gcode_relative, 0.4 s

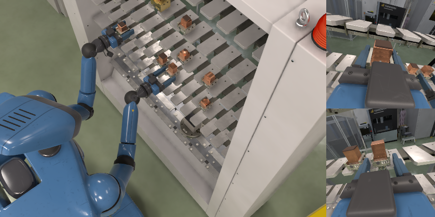R 682 171 1124, 100 0 0, 0 -100 0, 66. L 643 442 1255, 100 1 0, 1 -100 0, 59. Base. Camera 55 -632 2596, 29 39 -87, 78 -62 -2

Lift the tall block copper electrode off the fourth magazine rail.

T1 G91 G1 X46.3 Y1.3 Z-2.4
T2 G91 G1 X0.0 Y0.0 Z0.0 A0.0 B0.0 C0.0 S40.0
